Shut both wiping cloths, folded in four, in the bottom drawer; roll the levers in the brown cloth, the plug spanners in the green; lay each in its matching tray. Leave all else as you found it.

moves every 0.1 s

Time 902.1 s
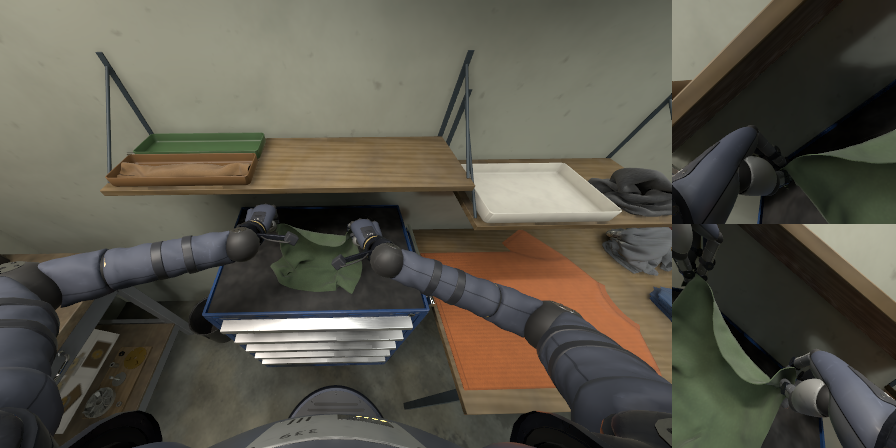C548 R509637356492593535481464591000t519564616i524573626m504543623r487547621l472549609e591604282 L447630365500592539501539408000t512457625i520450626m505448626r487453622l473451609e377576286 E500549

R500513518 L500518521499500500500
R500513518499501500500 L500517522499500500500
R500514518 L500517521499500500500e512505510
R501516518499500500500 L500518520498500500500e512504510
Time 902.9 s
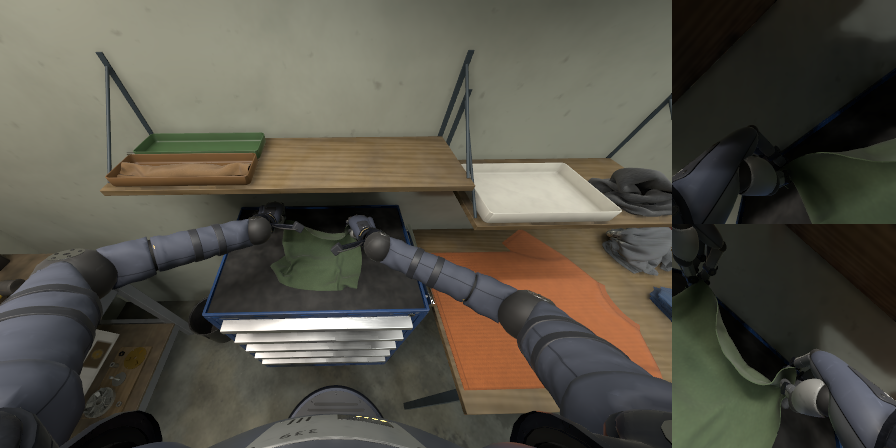C548 R508650371493595531481469593000t519564616i524573626m504543623r487547621l472549609e584605287 L447646384499595532500532405000t511457625i520450626m505448626r487453622l473451609e388581295 E500549

R499514516497500500500 L499517519497500500500
R499511514498500499500 L499515517497500500500
R500509511498500499500 L500511512498500500500
R501507508 L501507509498500500500
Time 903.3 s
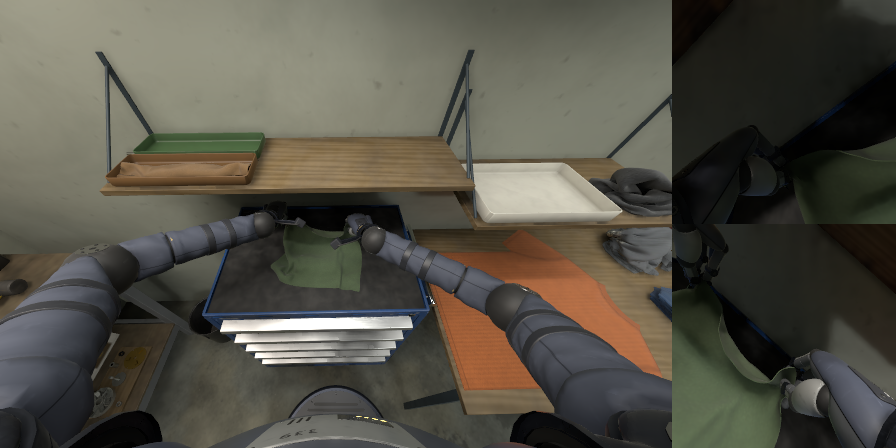C548 R508655377494596527481472594000t519564616i524573626m504543623r487547621l472549609e579604290 L447652390500596528500528404000t511457625i520450626m505448626r487453622l473451609e394583298 E500549

R501504504
L500500501
hold
hold
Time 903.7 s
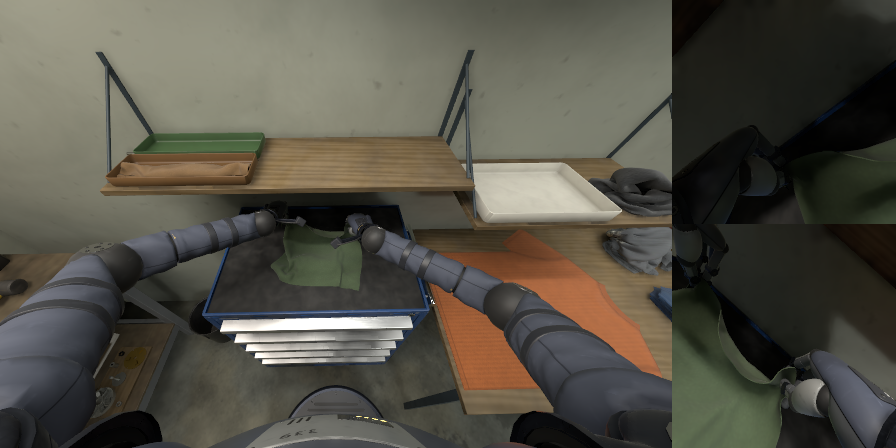C548 R508655378494596527481472594000t519564616i524573626m504543623r487547621l472549609e578604291 L447652391500596528500528404000t511457625i520450626m505448626r487453622l473451609e395583299 E500549

L500500500
hold
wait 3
R500501502499500500500 L500502502
R500503504 L500504504
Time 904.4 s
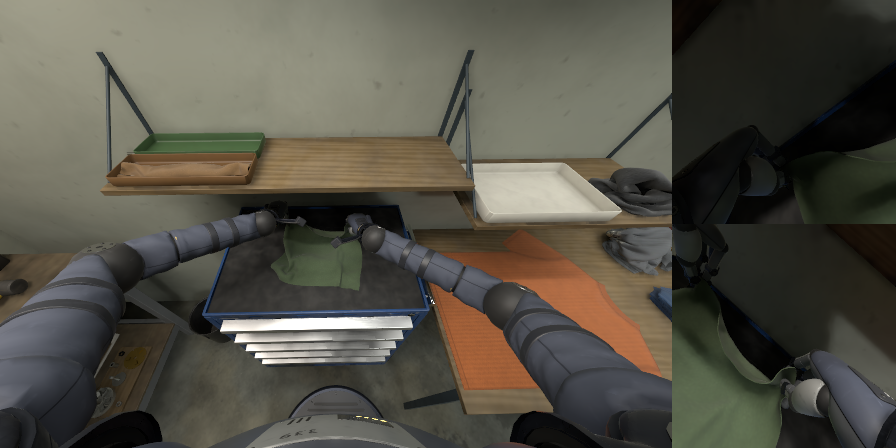C548 R509656378494596526481473594000t519564616i524573626m504543623r487547621l472549609e578604291 L447653392500596528500528404000t511457625i520450626m505448626r487453622l473451609e396583300 E500549

R499504506499500500500 L500506507499500499500
R500505508499500499500 L500507510498500499500
R500505509498500499500 L500508512498500500500
R500506510 L500508513498500500500
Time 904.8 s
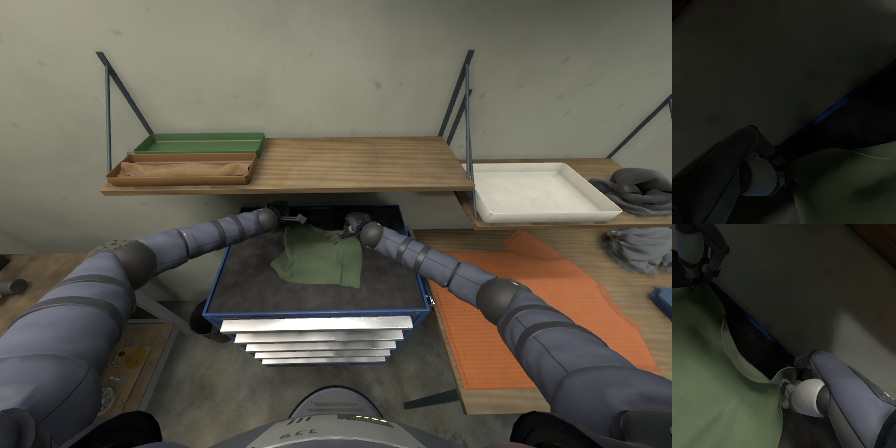C548 R508658382495597524481475595000t519564616i524573626m504543623r487547621l472549609e576604293 L447657396500597525500525403000t511457625i520450626m505447626r487453622l473451609e400584301 E500549

R500507510498500500500 L500508513
R501506510 L499508514499500500500
R500504509499500500500 L500508513498500500500
R500504508499500499500 L500505512
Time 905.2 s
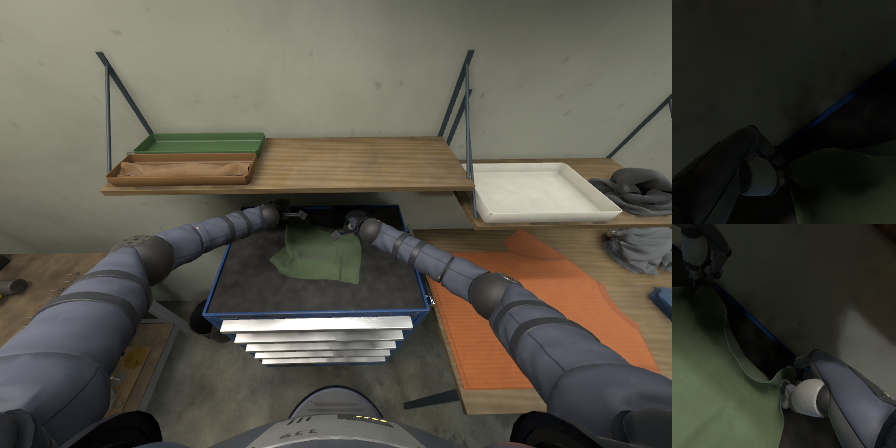C548 R508660386495597522480477595000t519564616i524573626m504543623r487547621l472549609e572603295 L447660402500597522500522403000t511457625i520450626m505447626r487453622l473451609e407584305 E500549

R500504507 L500504510
R500503505499501500500 L499503507
R500501503 L500501504
R501500501500500500500
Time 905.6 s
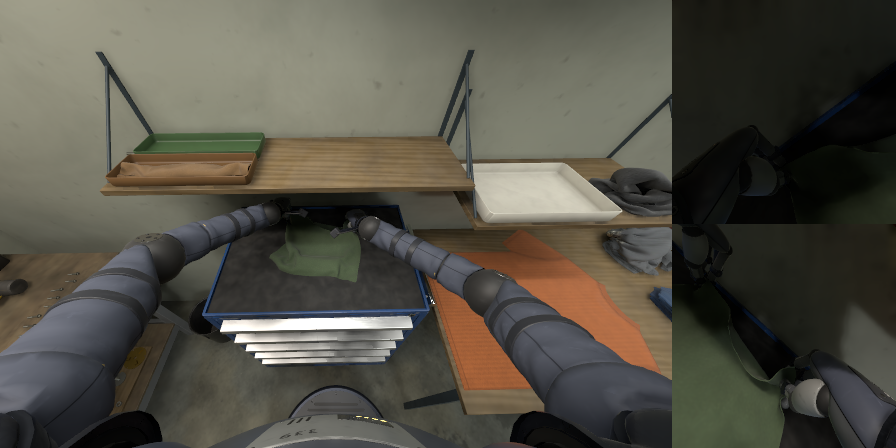C548 R509662388496598521481479596000t519564616i524573626m504543623r487547621l472549609e570602296 L447661404500597522500522403000t511457625i520450626m505447626r487453622l473451609e411585306 E500549

hold
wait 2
R500500500
Rt497483506i497485500m500515503r500512500l500506501 Lt506476490m500508496
Rt495452508i497492499m500531503r499522501l500521500 Lt505487494i500506497m500501497r499493501l498494501
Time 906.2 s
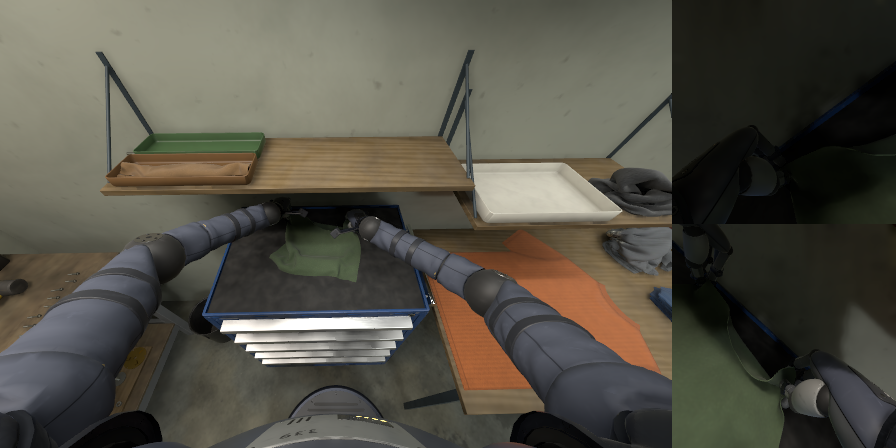C548 R509662388496598521481478596000t519562617i523571626m504545623r487549621l472550609e570602296 L447661404500597523500523403000t511457625i520450626m504447626r487453622l473451609e411585306 E500549

Rt496440505i497502499m501538502r500523501l500528500 Lt504507499i501488501m499489499r499484501l498483501
Rt497452501i498512499m502532498r501520500l500523500 Lt504521500i501480500m500482499r499477500l499478501
Rt500487499i500512500m500510499r501512499l500513499 Lt504524500i500481500m500484499r500483500l501480499
Rt500506501m499498501l501505499 Lt501518500i500486499m500489500r501492499
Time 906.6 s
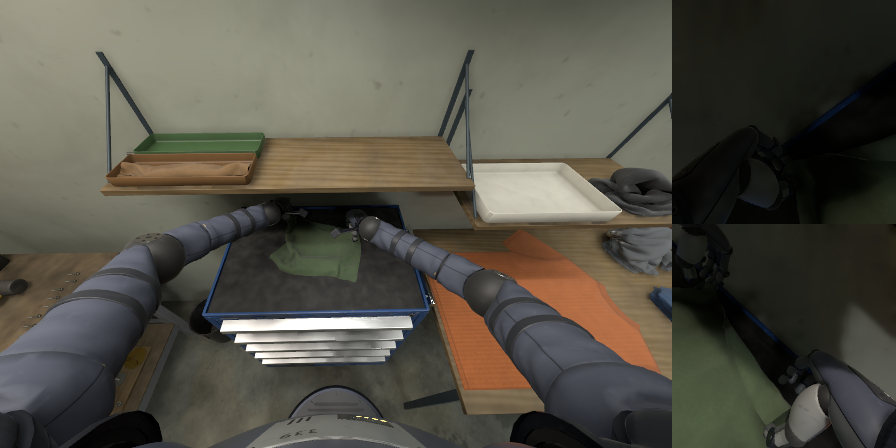C548 R509662388496598521481478596058t515505623i520574625m505584624r487574622l472577610e570602297 L447661404500597523500523403019t515469624i521436626m504434625r486434622l471432610e411585306 E500549

Rt500511501m499494501 Lt500507500i500494499r501495499l501495499
Rm500496501 Li500498500
Rt500503500m500498500
Lt500499500
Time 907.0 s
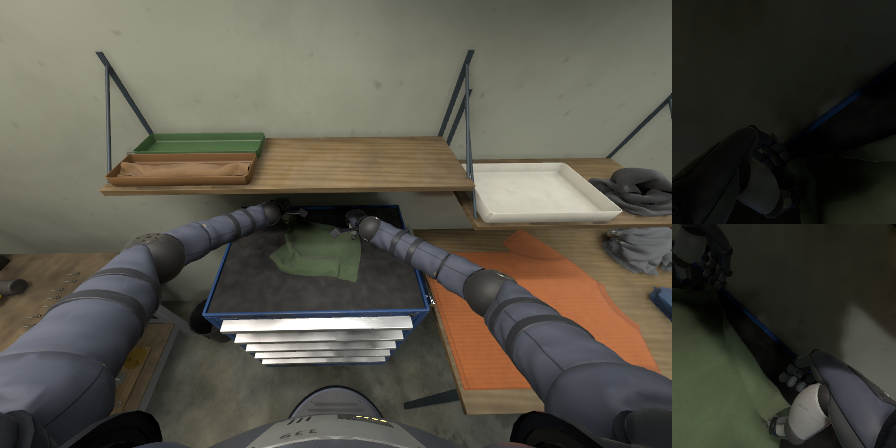C548 R509662388496598521481478596047t515516624i521577625m504578625r487578621l473580609e570602297 L447661404500597523500523403038t515480624i521427625m504427625r487427621l472425609e411585306 E500549

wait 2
R500499501e501497502 L500499499
R500498505501500500500e499496504 L499495497502500500500e493496499
R500495510503500501500 L497489495504500500500
R498491511505500501500 L494485490506500500500
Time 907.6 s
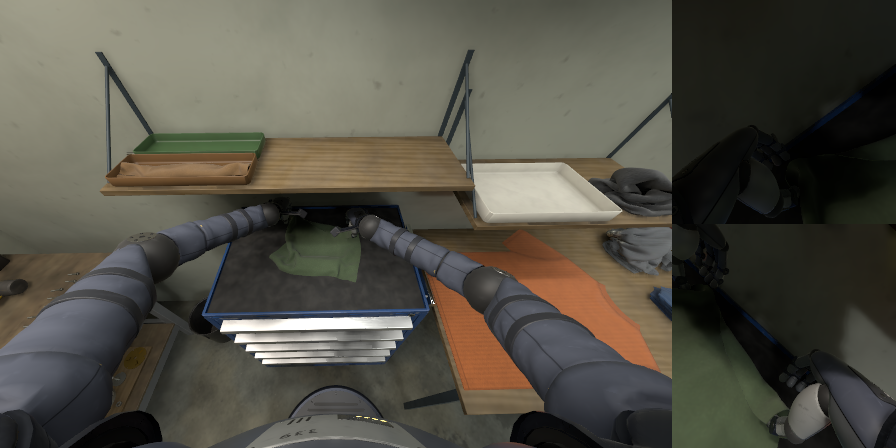C548 R509661390495597523481477595047t515516624i521577625m504578625r487578621l473580609e569601298 L446659403500597525500525403037t515479624i521427625m504427625r487427621l472425609e408584305 E500549

R497486509507501501500 L490484485507501500500
R494481501509503502500 L483486479505503500500
R492479493509504502500 L478490476502504500500
R486483486504505501500 L475492473500505500500
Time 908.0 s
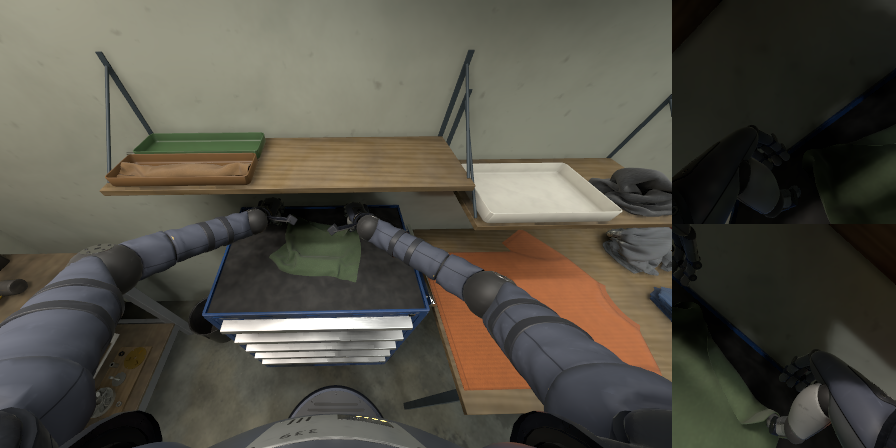C548 R507655392494594533484467593047t515516624i521578625m504578625r487578621l473580609e570603295 L441653397501595532498532405037t515479624i521427625m504427625r487427621l472425609e394583298 E500549

R481489481498505499500 L476494472499505500500
R479494478495504499500 L478495471499505500500e470487480
R480496476495503499500 L481496470498504500500
R482498474495503499500e493504498 L483495469496503500500
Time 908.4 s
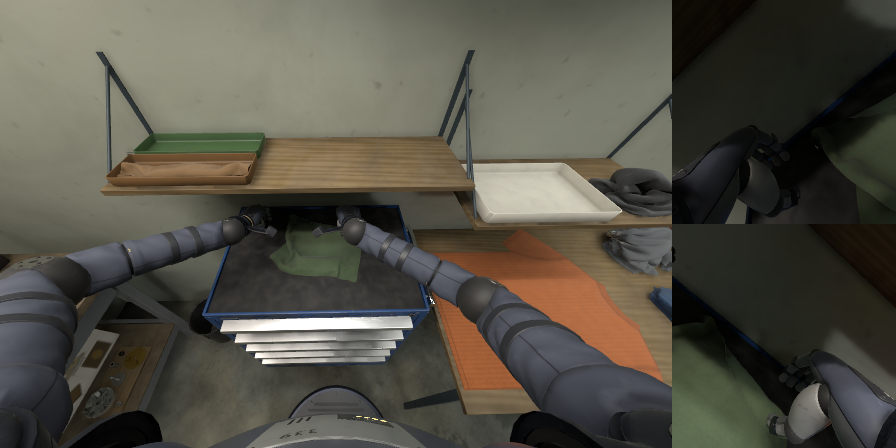C548 R498650382497595530490470595047t515516624i521578625m504578625r487578621l473580609e567606294 L430650383503595531491531405037t515479624i521427625m504427625r487427621l472425609e380578288 E500549

R482499473496503500500e492504498 L485495468494503500500
R482499474495503500500 L484494468494503501500
R482500474494504499500 L484494468495503501500
R481501475492504500500 L486496467495503500500
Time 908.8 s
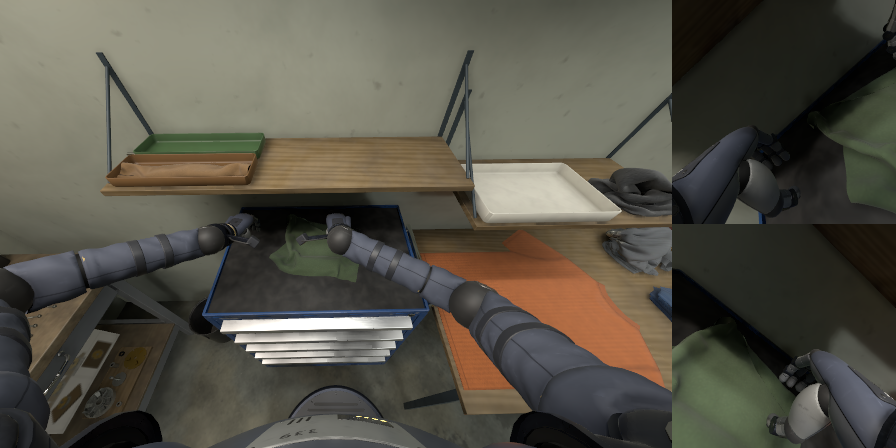C548 R490650371499597523495477597047t515516624i521578625m504578625r487578621l473580609e562608293 L423648369503597524486524404037t515479624i521427625m504427625r487427621l472425609e370571280 E500549

R481502476491503500500 L487495467495503500500
R481501477491503500500 L489495468495503501500
R481502477491504499500 L492496471495502501500
R483503477491504499500 L495498476496502500500
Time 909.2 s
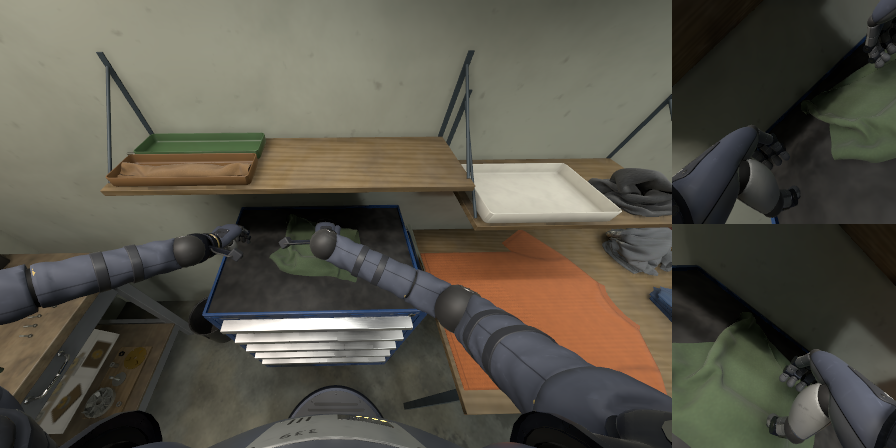C548 R482651360500599511501489599047t515516624i521578625m504578625r487578621l473580609e554610292 L418646355503599517483517403037t515479624i521427625m504427625r487427621l472425609e364566270 E500549

R485503479492503500500e486501500 L497499483497502500500
R488503483494502500500 L498500491
R491503488495501500500 L500499497
R495503493
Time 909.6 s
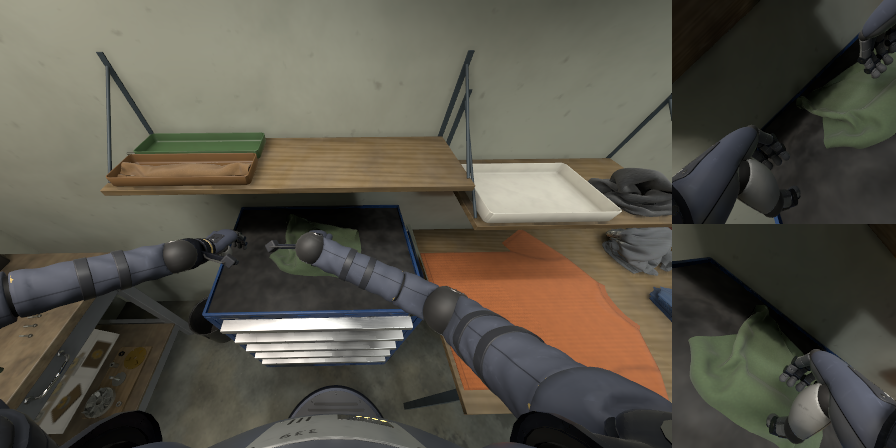C548 R477652353500600502504498600047t515516624i521578625m504578625r487578621l473580609e549610292 L417646350503599514481515403037t515479624i521427625m504427625r487427621l472425609e362565267 E500549

hold
hold
hold
R500502500t500491500i500508500m500508500r500509500l500508500 L500500500
R500505501
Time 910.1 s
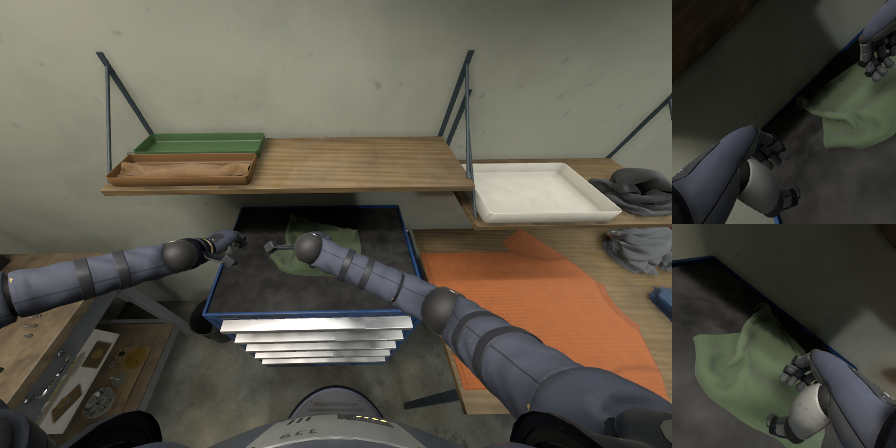C548 R476653352500600500504500600050t515514624i521579625m504579625r487580621l473583609e549611292 L417646350503599514481515403037t515479624i521427625m504427625r487427621l472425609e362564267 E500549

R500508501500501500500t500493500l500506500
R500510501
R500512501
R500512501
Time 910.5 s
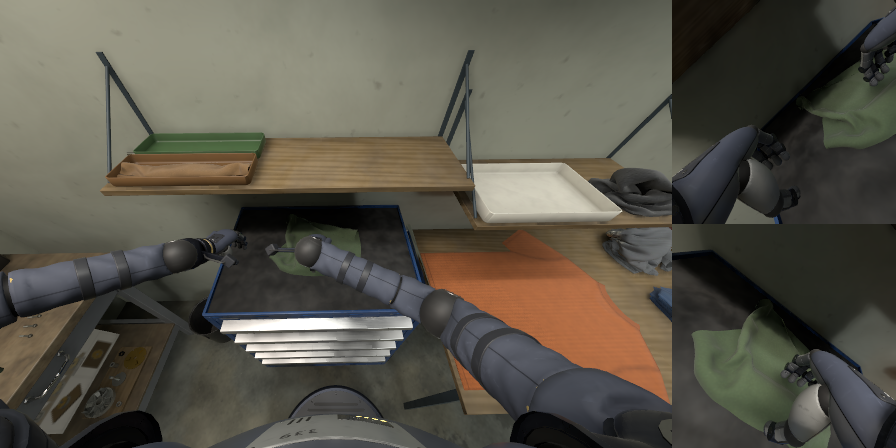C548 R476657352500600500505500600063t515508624i521585625m504586625r487587621l473589609e548612290 L417646350503599514481515403037t515479624i521427625m504427625r487427621l472425609e362564267 E500549

R499510501
R499507500
hold
hold
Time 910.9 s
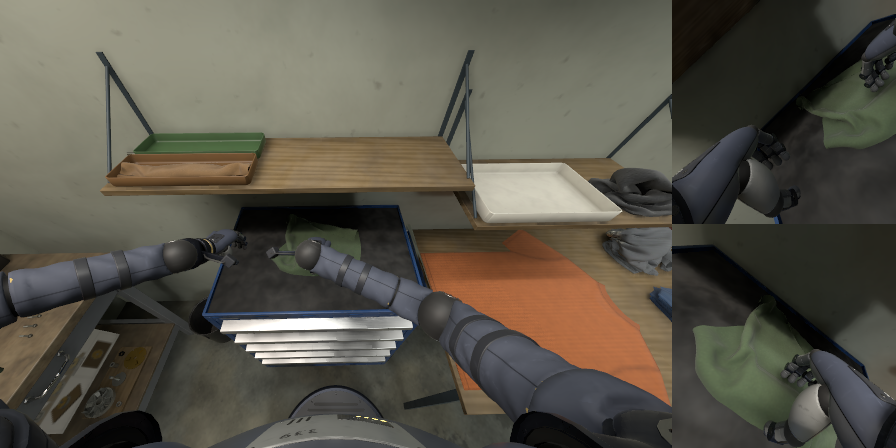C548 R476660352500600500505500600063t515508624i521585625m504586625r487587621l473589609e547612290 L417646350503599514481514403037t515479624i521427625m504427625r487427621l472425609e362564267 E500549

hold
R501501500
R501503501
R501504501
R500504500
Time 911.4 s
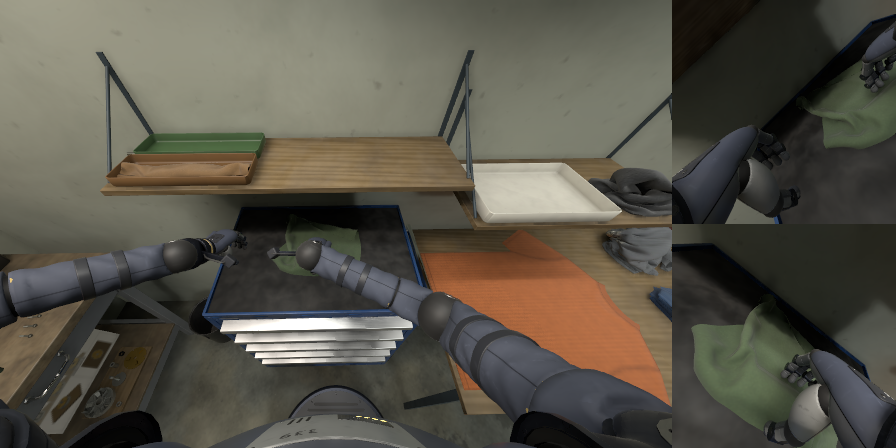C548 R476661352500600500505500600063t515508624i521585625m504586625r487587621l473589609e547612290 L417646350503599514481515403037t515479624i521427625m504427625r487427621l472425609e362564267 E500549

R500504499
R501504499
R501505500
R500505500
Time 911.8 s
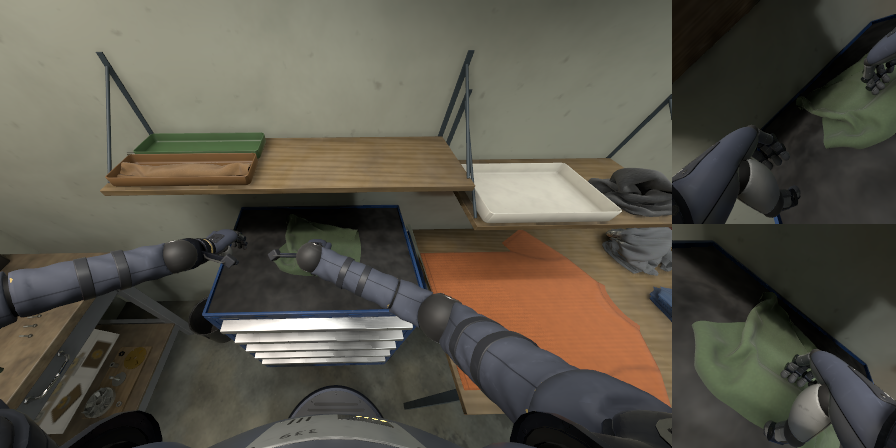C548 R476663352500600500505500600063t515508624i521585625m504586625r487587621l473589609e547613289 L417646350503599514481515403037t515479624i521427625m504427625r487427621l472425609e362564267 E500549

R499505500
R500505500
R500504500
R501504499
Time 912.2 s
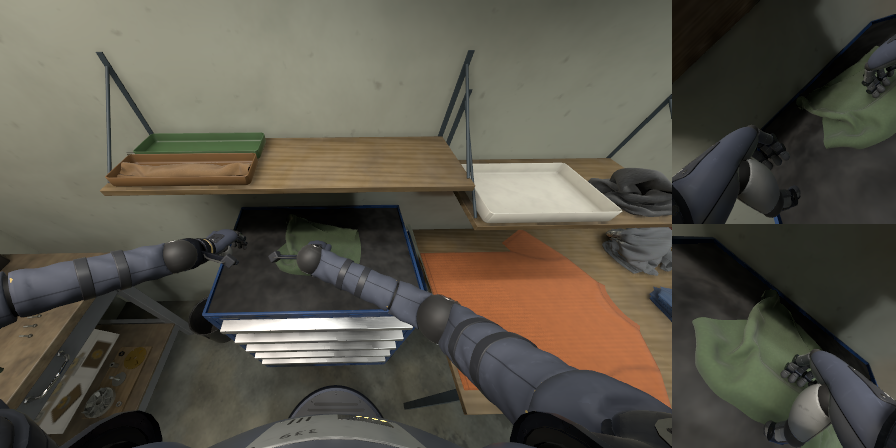C548 R476665352500600500505500600063t515508624i521585625m504586625r487587621l473589609e547613288 L417646350503599514481515403037t515479624i521427625m504427625r487427621l472425609e362564267 E500549

R501504499
R500500500
hold
hold
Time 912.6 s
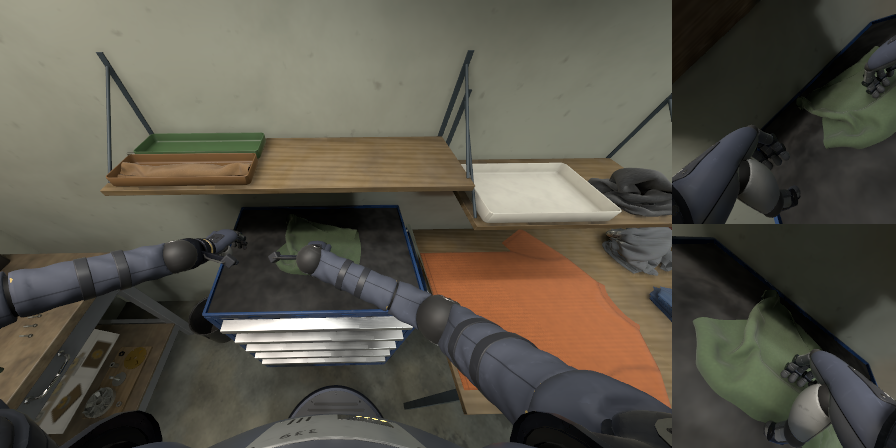C548 R476665352500600500505500600063t515508624i521585625m504586625r487587621l473589609e546613289 L417646350503599514481515403037t515479624i521427625m504427625r487427621l472425609e362564267 E500549

hold
hold
hold
R501500499t500504500i500497500m500498500r500497500l500497500
R501501499t500507500i500495500m500495500r500495500l500494500
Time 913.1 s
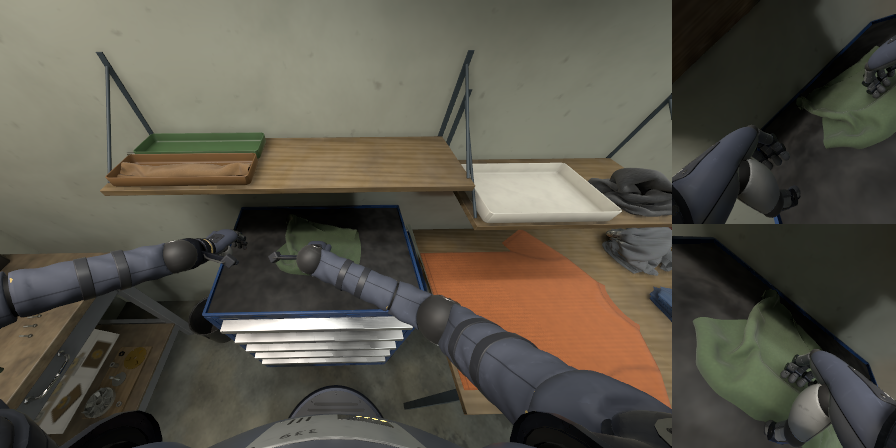C548 R476665352500600500505500600060t515509624i521584625m504585625r487585621l473587609e547613288 L417646350503599514481515403037t515479624i521427625m504427625r487427621l472425609e362564267 E500549

R501501499r500495500
Rt500505500i500495500m500495500r500495500l500495500
R500500498t500504500i500495500m500495500r500495500l500495500
Rt500504500i500495500m500495500r500495500l500495500
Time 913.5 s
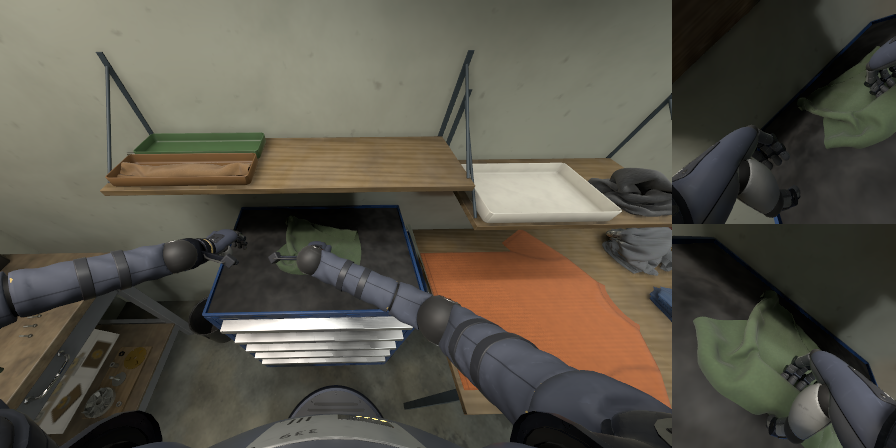C548 R476665352500600500505500600048t515516624i521578625m504579625r487579621l473579609e547613288 L417646350503599514481515403037t515479624i521427625m504427625r487427621l472425609e362564267 E500549

Rt500504500i500495500m500495500r500495500l500495500
Rt500504500i500495500m500496500r500495500l500495500
Ri500495500m500495500r500495500l500495500
Rt500501500i500494500m500495500r500495500l500495500
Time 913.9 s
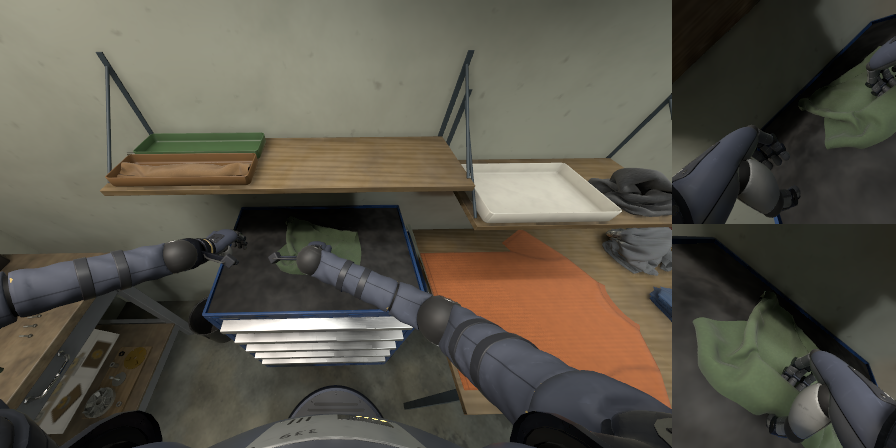C548 R476665352500600500505500600044t515516625i521574626m504574625r487574622l472573609e547614288 L417646350503599514481515403037t515479624i521427625m504427625r487427621l472425609e362564267 E500549

Ri500494500m500495500r500495500l500495500
Rt500501500i500494500m500495500r500495500l500495500
Ri500493500m500495500r500495500l500495500
Rt500502500i500493500m500495500r500495500l500495500
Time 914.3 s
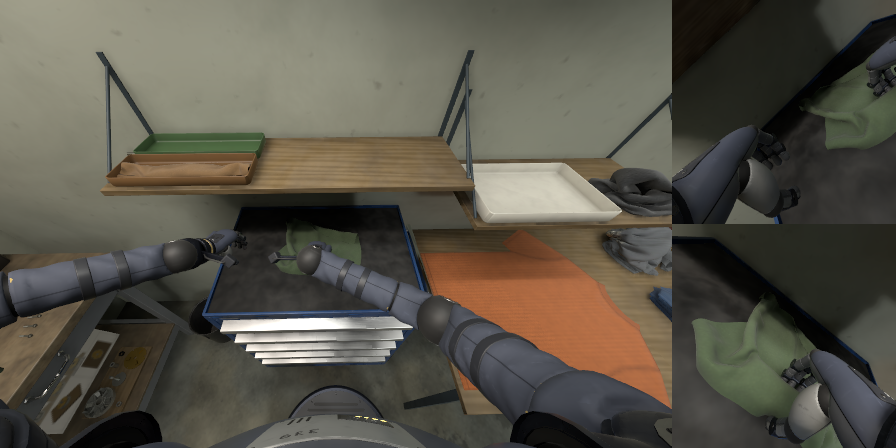C548 R476665352500600500505500600041t515513625i521570626m504569626r487569622l472567609e547613288 L417646350503599514481515403037t515479624i521427625m504427625r487427621l472425609e362564267 E500549

Ri500492500m500494500r500494500l500495500
Ri500491499m500494500r500494500l500495500
Ri500496499m500494500r500494500l500495500
Rm500494500r500493499l500495500
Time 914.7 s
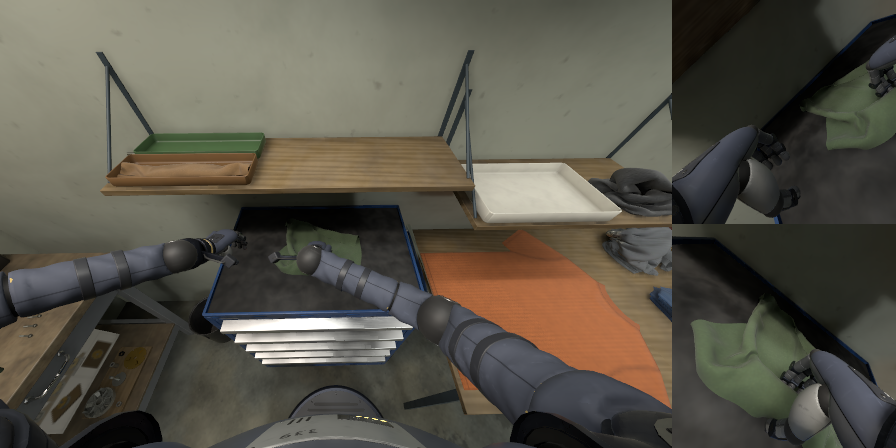C548 R476665352500600500505500600038t515511625i521565626m504563626r487564622l472561609e547613288 L417646350503599514481515403037t515479624i521427625m504427625r487427621l472425609e362564267 E500549

Rm500493499r501493499l500495500
Rm500493499r501493499l501494500
Rt500507500i500498500m500498499l500497500
Rt500512499i500496499m500498498l500501500
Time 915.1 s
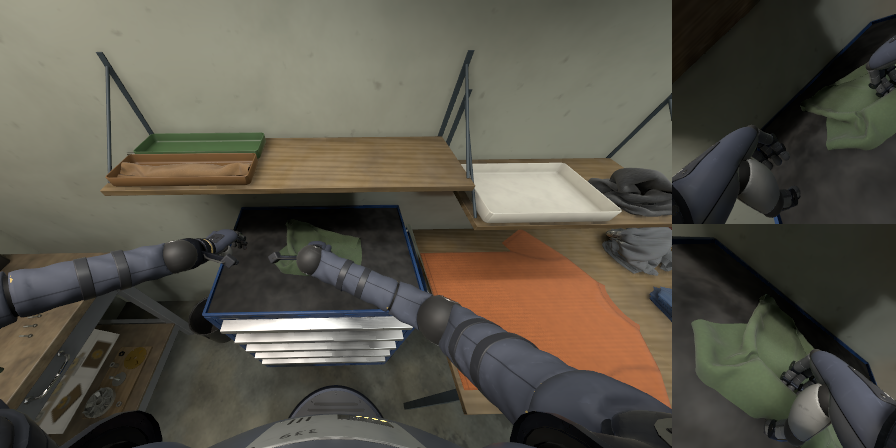C548 R476665352500600500505500600038t515509625i521563626m504560626r487559622l472556609e547613288 L417646350503599514481515403037t515479624i521427625m504427625r487427621l472425609e362564267 E500549

Rt501517498i500494498m500497498
Rt501518498i500494498m500496498
Rm500496499r500496499
Rm500496499l500499500
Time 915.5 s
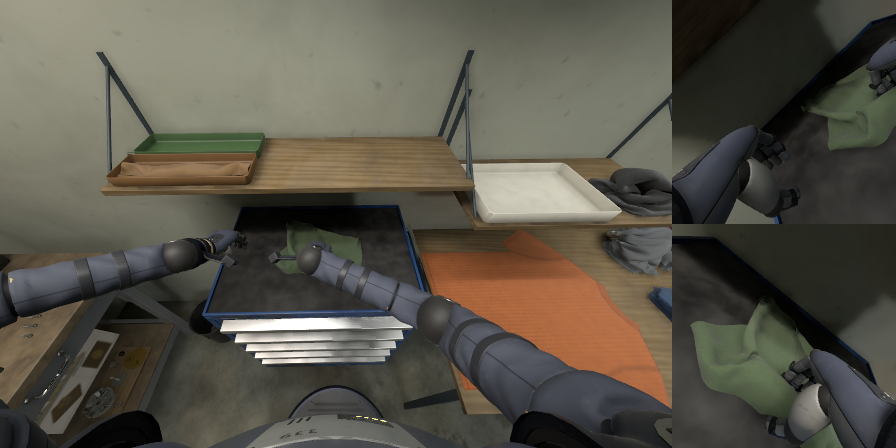C548 R476665352500600500505500600032t516514624i521562625m504559625r487558622l472558609e547613288 L417646350503599514481515403037t515479624i521427625m504427625r487427621l472425609e362564267 E500549

Rt500515498i500494499m500496499
Rr500496500l501498500
Rm500496499
Rt500515498
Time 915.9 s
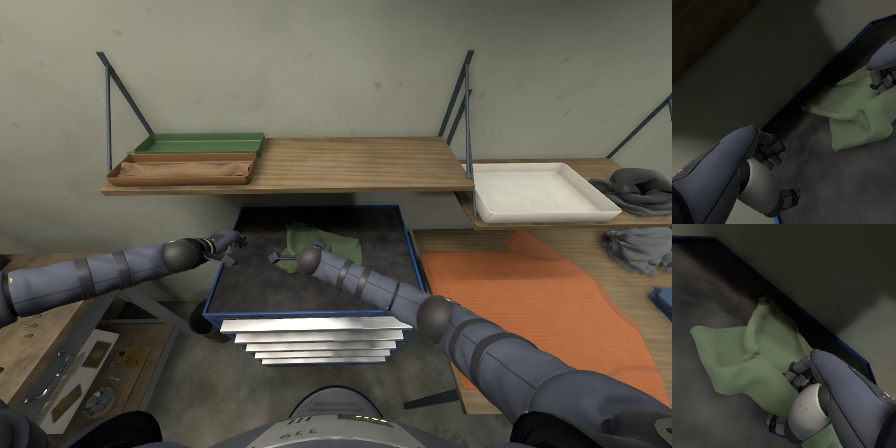C548 R476665352500600500505500600025t516518624i521559625m504557625r487555622l473557610e547613288 L417646350503599514481515403037t515479624i521427625m504427625r487427621l472425609e362564267 E500549

Rt500514498i500494498m500496499r500497499l500498499
Rt500511499i500495499r500497499l500497500
Ri500495499m500497500
Rt499510499l500497500
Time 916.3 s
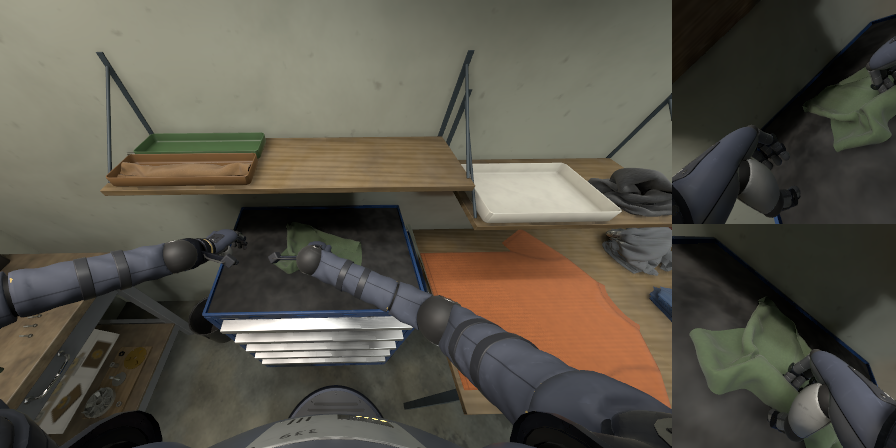C548 R476665352500600500505500600019t516521624i521557625m504554624r487552621l472555610e547614288 L417646350503599514481515403037t515479624i521427625m504427625r487427621l472425609e362565267 E500549

Rt499511498i500494499m500497500r500498500l500497499
Rt500513498i500494499m500496500r500497500l500497499
Rt500520495i499490497m501494498l501497500
Rt501526493i499487495m501493497r500498500l501497500
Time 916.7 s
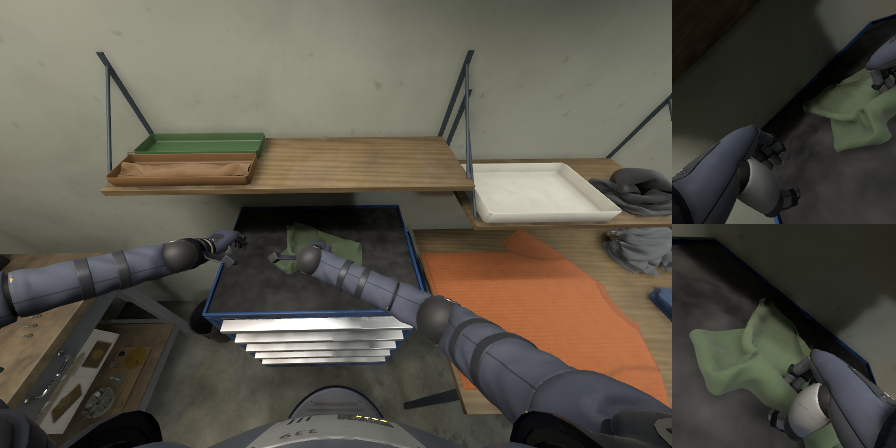C548 R476665352500600500505500600018t516521624i521555625m504552625r487550622l472552609e547613288 L417646350503599514481515403037t515479624i521427625m504427625r487427621l472425609e362564267 E500549

Rt501527493m501493497r500498500
hold
Rt501526493i499487496m500491497r501498500l500498500
Rt501527492
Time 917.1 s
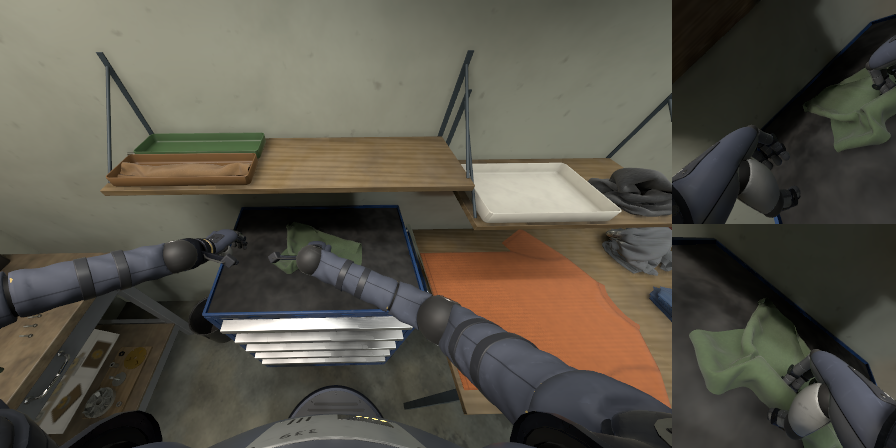C548 R476665352500600500505500600015t517523624i521554625m504552625r487548622l472551610e547613288 L417646350503599514481515403037t515479624i521427625m504427625r487427621l472425609e362565267 E500549

Ri499486495
Rt501528492i499485495m501490497
Rt501529492
Ri498484494m502490496
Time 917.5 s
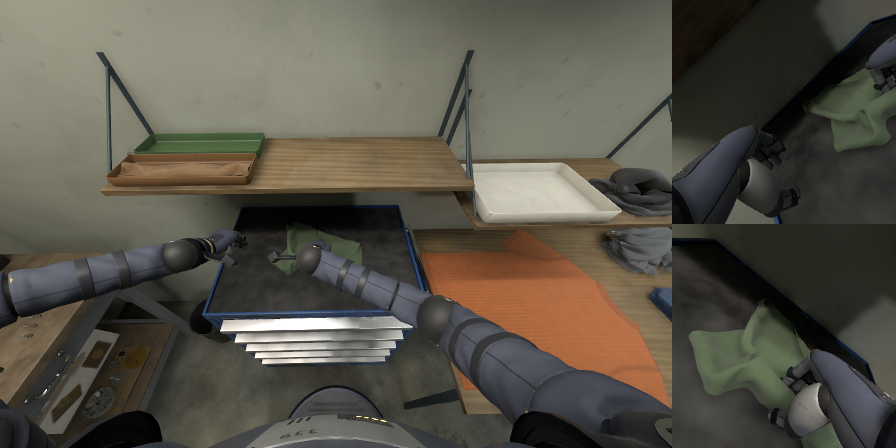C548 R476664352500600500505500600015t517522625i522554626m503551627r488548622l472550610e547613289 L417646350503599514481515403037t515479624i521427625m504427625r487427621l472425609e362565267 E500549

Rt500531491m502489495
Ri497483493
Ri497484494
hold
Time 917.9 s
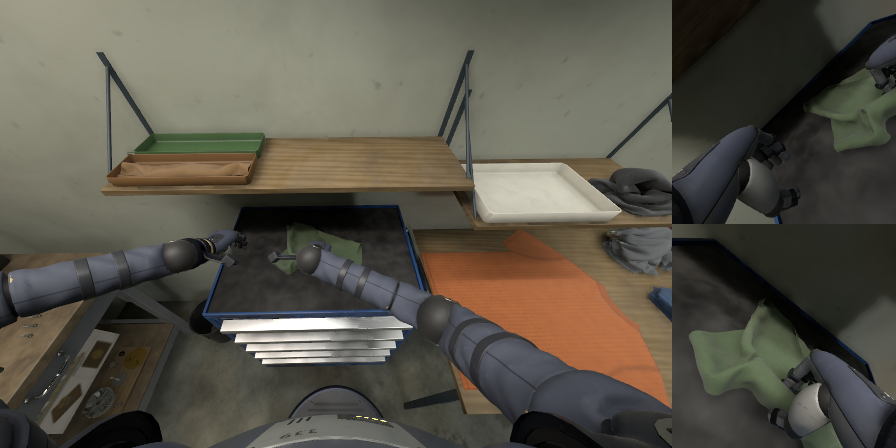C548 R476664352500600500505500600015t517522625i519553626m504551627r488548622l472550610e547613289 L417646350503599514481515403037t515479624i521427625m504427625r487427621l472425609e362565268 E500549

hold
Ri500483493
Rt501536489i500481492m500488494
R501502500t502539487i501480491m500487494
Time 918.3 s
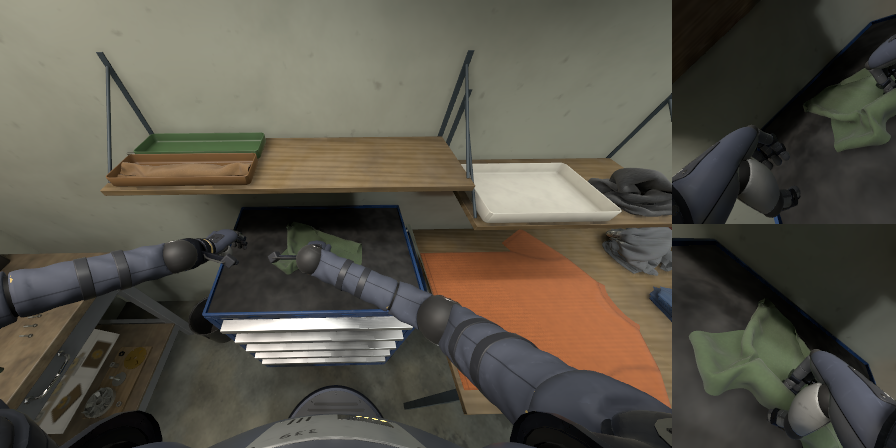C548 R476664352500600500505500600014t517522625i520553626m502550626r488548622l472549610e547613289 L417646350503599514481515403037t515479624i521427625m504427625r487427621l472425609e362565267 E500549

R501499499t502539486i501480491
R501497500t501540486i497479491
R501493500
R500490500i496478490
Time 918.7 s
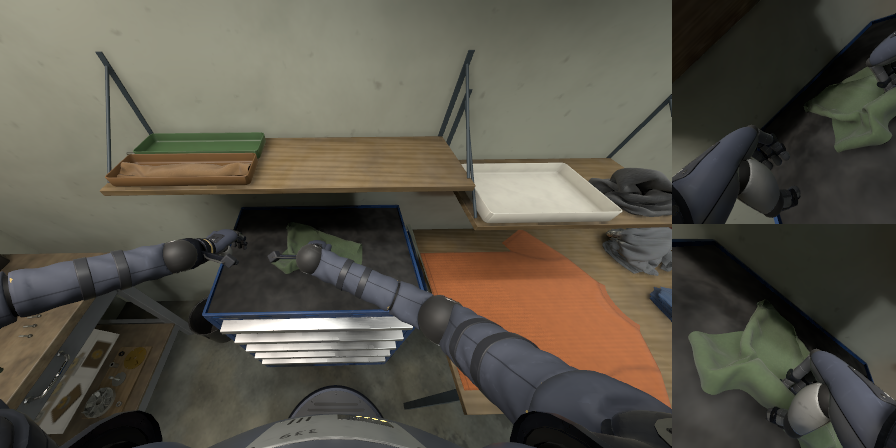C548 R476663351500600500505500600014t518522625i523553627m501550627r488548622l472550610e547613288 L417646350503599514481514403037t515479624i521427625m504427625r487427621l472425609e362564267 E500549

R500488500t501541485
R500488499
R500489499
R500492499i498477490
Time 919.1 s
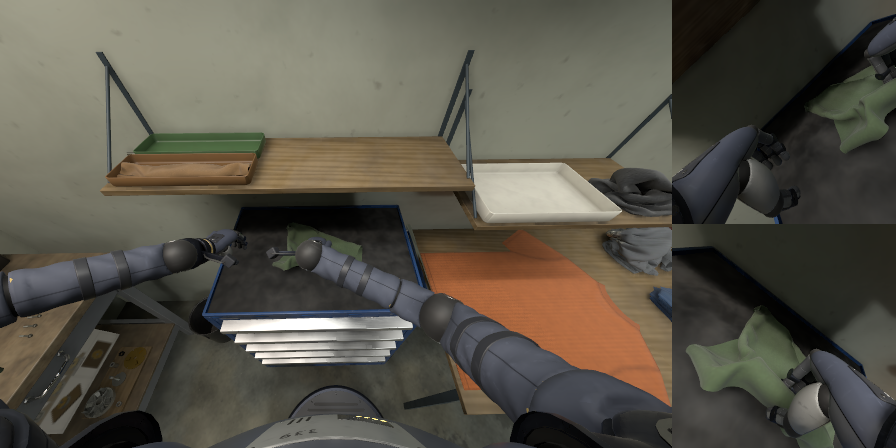C548 R476658351500600500505500600014t519523625i521554627m501550627r488548622l472550610e548613289 L417646350503599514481515403037t515479624i521427625m504427625r487427621l472425609e362564267 E500549

R500494499
R500497499
hold
hold
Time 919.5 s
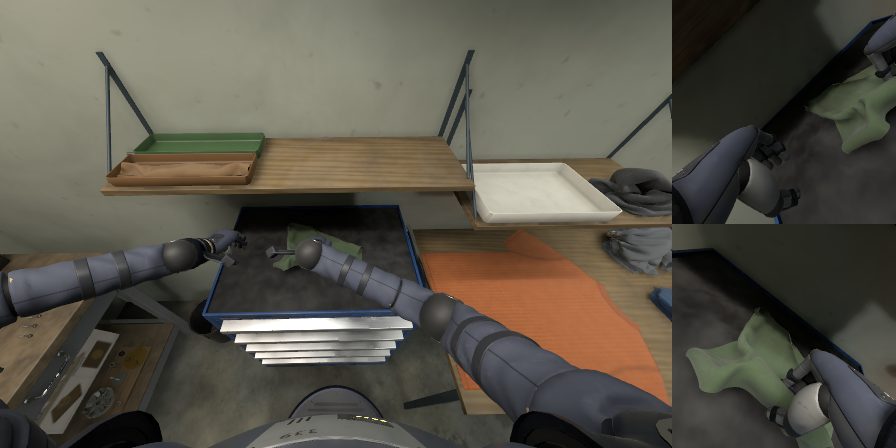C548 R476657351500600500505500600014t519523625i522554627m501550627r488548622l472550610e548613289 L417646350503599514481514403037t515479624i521427625m504427625r487427621l472425609e362564267 E500549

hold
hold
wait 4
R500494498
R500488496501500500500
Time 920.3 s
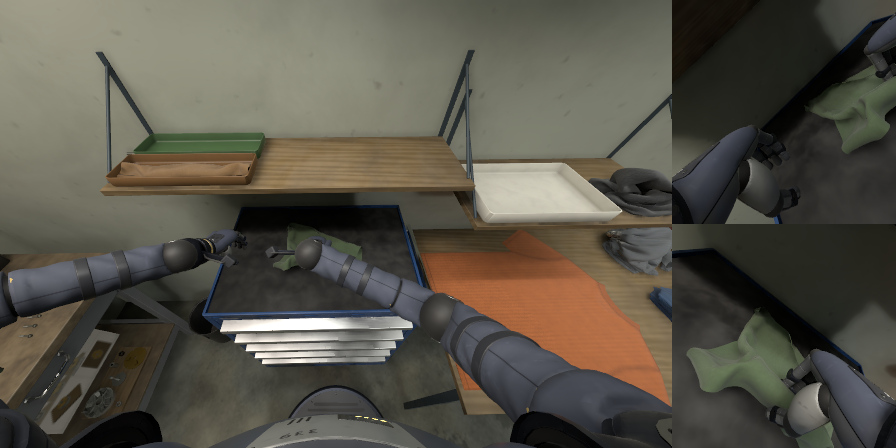C548 R476657351500600500505500600014t520523625i522554627m501550627r488548622l472550610e548613289 L417646350503599514481514403037t515479624i521427625m504427625r487427621l472425609e362564267 E500549

R501483495
R501481493501500500500
R501477491502500500500
R501474491502500500500e505496505
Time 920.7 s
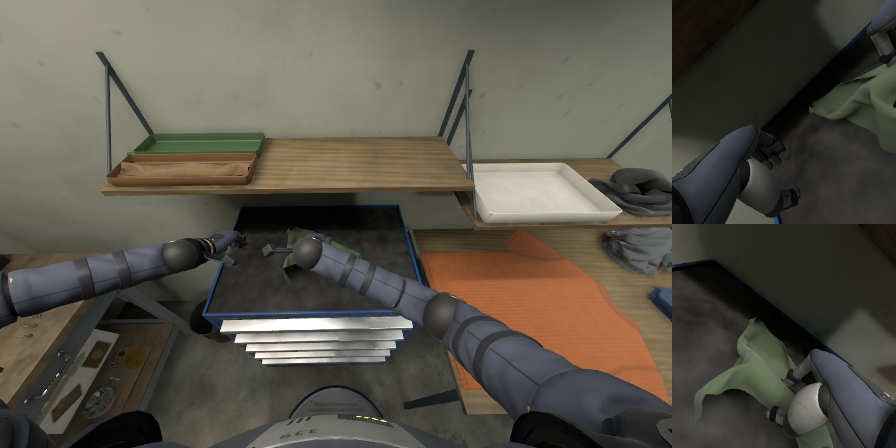C548 R476649348500600502505498600014t520523625i522554627m501550627r488548622l472550610e549612289 L417646350503599514481514403037t515479624i521427625m504427625r487427621l472425609e362564267 E500549

R501474492502500500500
R501475492502500499500
R500474491502500499500
R500473491
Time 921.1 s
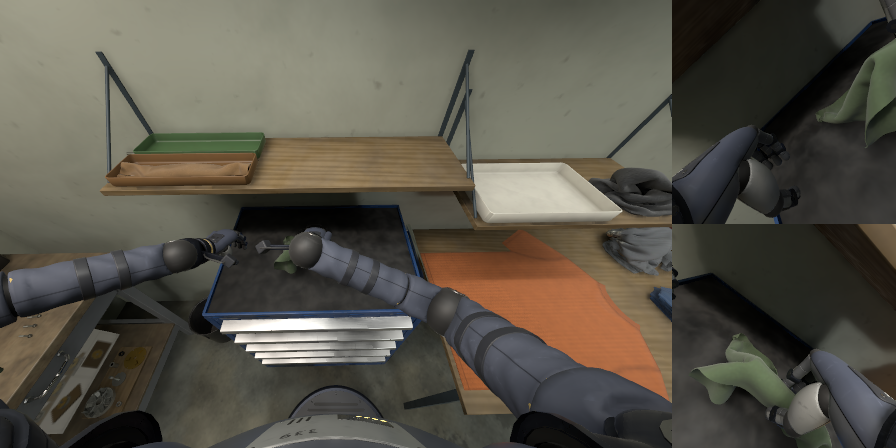C548 R477638344500600506505494600014t520523625i522554627m501550627r488548622l472550610e550611291 L417646350503599514481514403037t515479624i521427625m504427625r487427621l472425609e362564267 E500549

R500474490501500500500
R501475489502500500500
R501475490502500500500
R501474492502500500500e498492507
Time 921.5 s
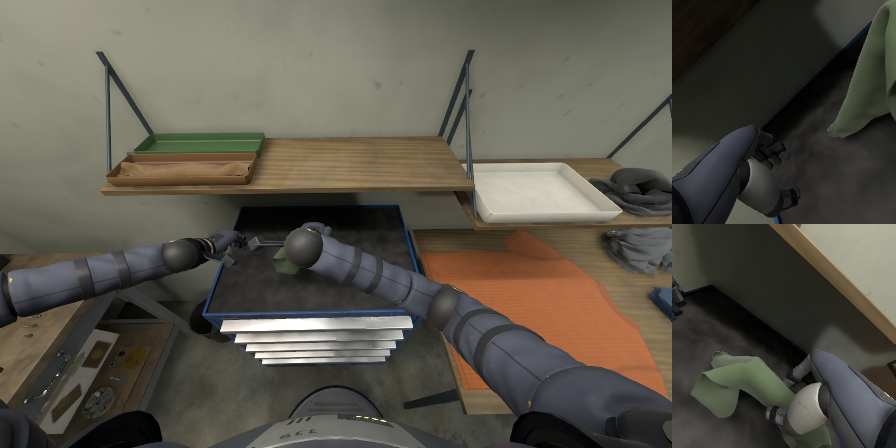C548 R477627340500600508505492600014t520523625i522554627m501550627r488548622l472550610e549609293 L417646350503599514481514403037t515479624i521427625m504427625r487427621l472425609e362564267 E500549

R502473494e498490509
R502473496
R502473496
R502473496
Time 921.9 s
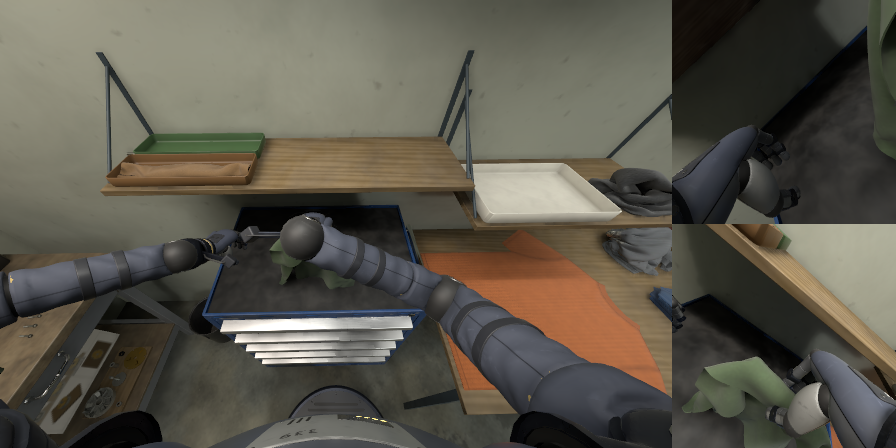C548 R478615338500600510505490599014t520523625i522554627m501550627r488548622l472550610e548606296 L417646350503599514481514403037t515479624i521427625m504427625r487427621l472425609e362565267 E500549

R502475497
R502477498e497488511
R501481499e507476520
R502486499e515465526
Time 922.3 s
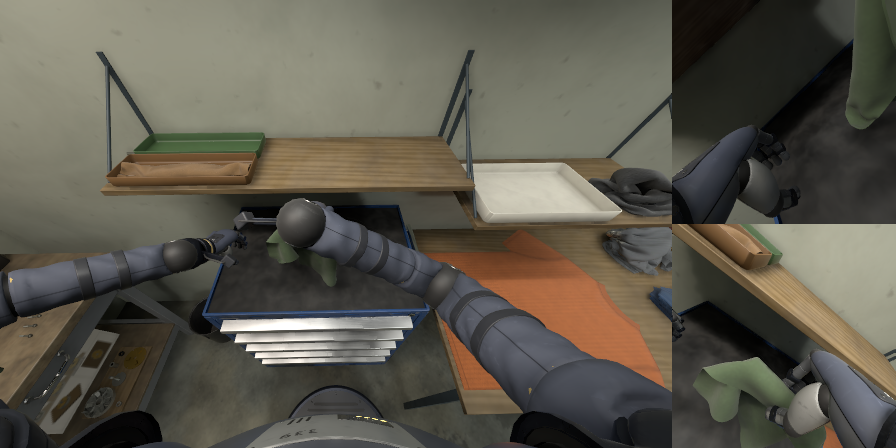C548 R478606337500600510504490599014t520523625i522554627m501550627r488548622l472550610e548599302 L417646350503599514481515403037t515479624i521427625m504427625r487427621l472425609e362564267 E500549

R503492500e512475517
Re505490506
hold
hold
